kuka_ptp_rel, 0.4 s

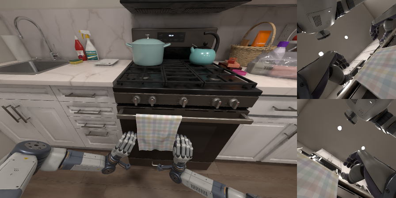R joints 29 30 -76 83 48 107 -54, 462 -128 713, 74 -1 67, -67 1 74, 23, tips 15 28 124, 21 66 126, 4 66 125, -12 67 122, -27 69 109. L joints 62 42 -119 93 -124 -97 107, 463 103 714, 74 -39 55, 67 42 -61, 23, tips 15 -28 124, 21 -66 125, 4 -66 125, -12 -66 122, -28 -69 109. Torso joints 413. Base. Head 3 33. Camera 139 5 1145, 84 4 -54, 5 -100 0

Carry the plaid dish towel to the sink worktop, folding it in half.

R: PTP_REL {A1 -0.03, A2 -0.24, A3 -0.23, A4 -0.62, A5 -0.03, A6 0.46, A7 0.13}
R: GRIP(23.2)
L: PTP_REL {A1 -0.28, A2 -0.26, A3 -0.12, A4 -0.52, A5 -0.09, A6 -0.36, A7 -0.03}
SET_torso({t1 -36.2})
